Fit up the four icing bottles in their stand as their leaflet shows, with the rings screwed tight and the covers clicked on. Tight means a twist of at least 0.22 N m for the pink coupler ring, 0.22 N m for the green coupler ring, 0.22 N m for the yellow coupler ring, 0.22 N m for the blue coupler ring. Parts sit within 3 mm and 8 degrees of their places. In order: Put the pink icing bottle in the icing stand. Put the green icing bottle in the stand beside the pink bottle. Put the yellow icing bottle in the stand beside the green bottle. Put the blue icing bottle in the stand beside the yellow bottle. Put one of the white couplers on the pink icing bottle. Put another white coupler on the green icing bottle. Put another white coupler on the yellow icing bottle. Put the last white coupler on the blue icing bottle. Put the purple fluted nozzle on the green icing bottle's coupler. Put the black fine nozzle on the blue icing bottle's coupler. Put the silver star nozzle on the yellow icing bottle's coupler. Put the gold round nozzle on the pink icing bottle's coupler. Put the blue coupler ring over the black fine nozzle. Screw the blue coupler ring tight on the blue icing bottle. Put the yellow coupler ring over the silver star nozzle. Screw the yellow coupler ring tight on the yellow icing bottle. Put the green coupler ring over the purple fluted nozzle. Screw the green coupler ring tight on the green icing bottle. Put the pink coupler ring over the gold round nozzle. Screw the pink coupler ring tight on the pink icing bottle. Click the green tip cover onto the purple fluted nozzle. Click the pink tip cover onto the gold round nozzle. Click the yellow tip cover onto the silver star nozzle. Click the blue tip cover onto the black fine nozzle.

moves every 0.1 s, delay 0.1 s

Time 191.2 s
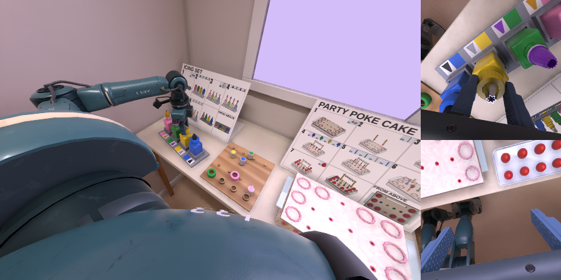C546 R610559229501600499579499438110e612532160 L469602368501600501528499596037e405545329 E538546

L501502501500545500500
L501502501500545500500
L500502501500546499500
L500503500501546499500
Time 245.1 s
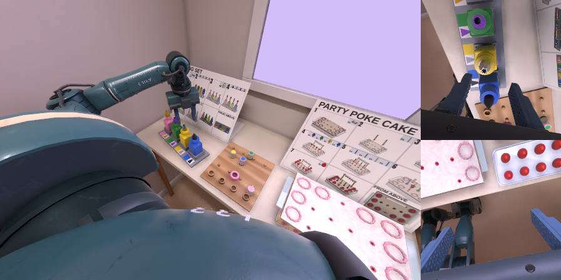C546 R610559229501600499579499438110e612532160 L476588364501600499588500547049e412551332 E538546

L527502473500480500500e515506508
L528505473499479500500e516504509
L529508475499480499500e520504510
L530512476500480499500e520508509
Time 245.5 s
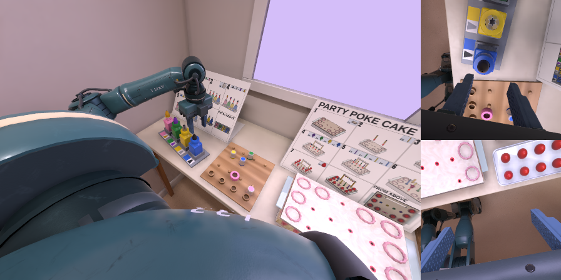C546 R610559229501600499579499438110e612532160 L488590353501600500570500572049e419554336 E538546

L529515476500480500500e522508509
L529519476500480500500e524512507
L529522476500480500500e525516505
L528523476500479499500
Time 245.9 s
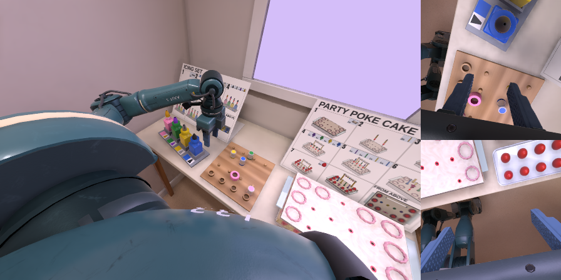C546 R610559229501600499579499438110e612532160 L501597342501600500545500589049e430559340 E538546

L528523476500479499500e526514503
L529524475500480500500e529514502
L529524476500481500500e530518499
L526528477500483499500
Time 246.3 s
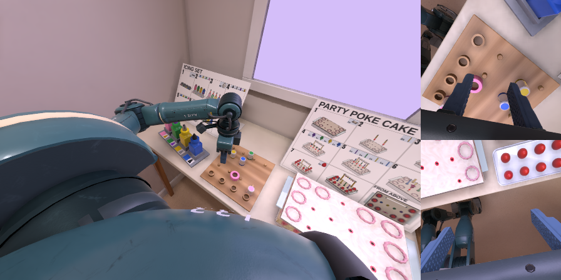C546 R610559229501600499579499438110e612532160 L514607331501600501516499599049e443567340 E538546

L521530482500485499500
L512526489500491500500
L505519496500497500500
L502510499
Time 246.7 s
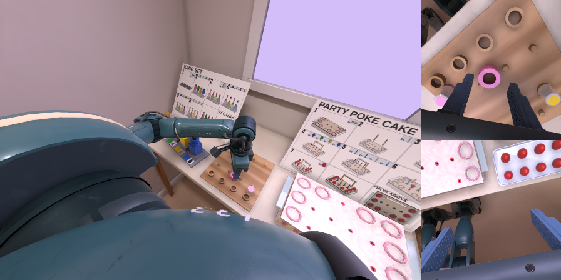C546 R610559229501600499579499438110e612532160 L522619325501600501498499600049e448573337 E538546

L500503500
hold
hold
L500506500
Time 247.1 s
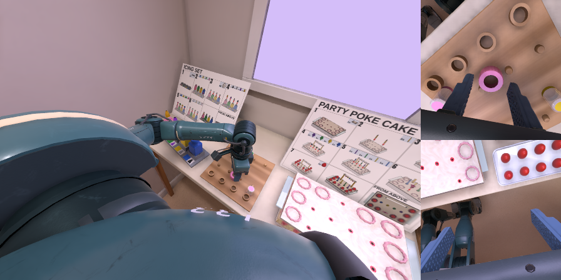C546 R610559229501600499579499438110e612532160 L522621325501600501497499600049e448573337 E538546

L500512501
L500513501
L500511501
L500507500
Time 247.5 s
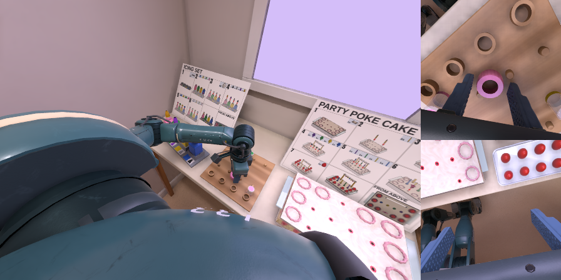C546 R610559229501600499579499438110e612532160 L522626325501600501498499600049e448575336 E538546

L500503500500499500484
hold
hold
hold
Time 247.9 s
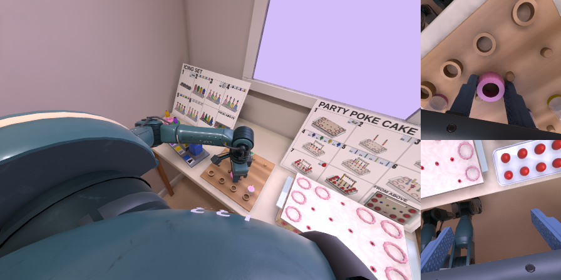C546 R610559229501600499579499438110e612532160 L522627325501600501497499600038e448575336 E538546

L500498500
L500491500
L499480500
L498467502500498500500
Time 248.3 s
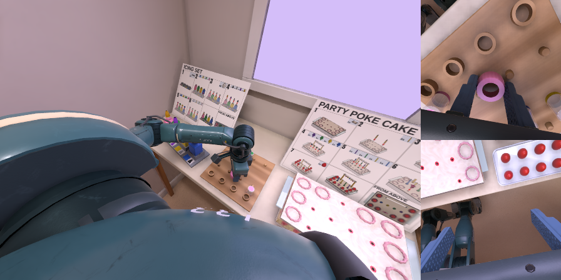C546 R610559229501600499579499438110e612532160 L522622325501600501497499600038e448574337 E538546

L496458505500494500500
L486459512500483500500e489475511
L476464520500472500500e475466512
L470471526499465500500e468468507
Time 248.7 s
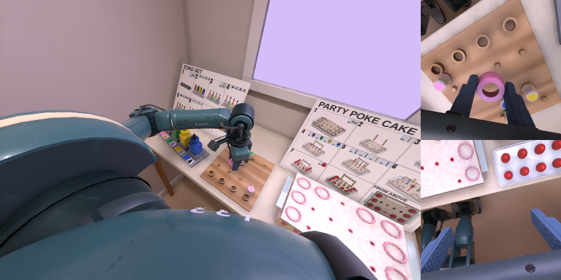C546 R610559229501600499579499438110e612532160 L516605330502600502472499596038e442563342 E538546

L469478528499462500500
L469480529500462501500
L469481528500462501500
L469480529500461500500
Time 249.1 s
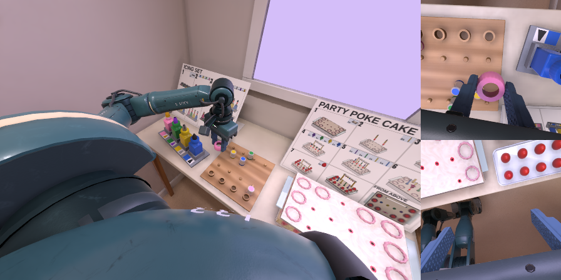C546 R610559229501600499579499438110e612532160 L502595343501600501423500564038e428555340 E538546

L468481529500461500500
L468483529500462500500
L468486529500462501500
L468490528500462501500
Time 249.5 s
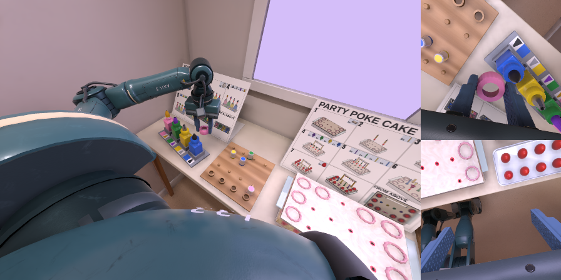C546 R610559229501600499579499438110e612532160 L488587355500600501400500510038e417548336 E538546

L468493527500462500500
L469495528500461500500
L470498528500461500500
L471500528501462501500
